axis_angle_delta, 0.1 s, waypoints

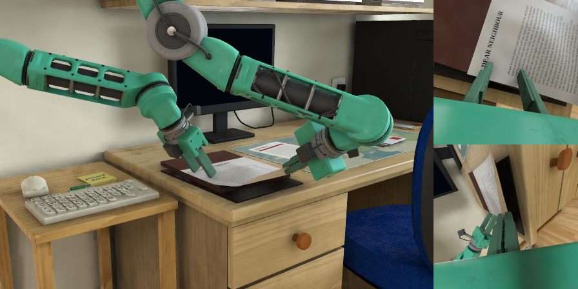R 151 -398 58, 57 59 -58, -40 -41 -82, 1. L 226 -204 24, 44 -37 -82, -64 -77 0, 50. Base. Camera -870 -393 360, 96 14 -23, 14 -99 0

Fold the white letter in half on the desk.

right position: 0.2 0.4 0.9; rotation: -0.70 0.72 0.00 7.4; gripper: 0.0
left position: -0.2 0.2 -0.4; rotation: 0.55 0.12 -0.83 0.6; gripper: 5.0
base: 0.0 0.0 0.0
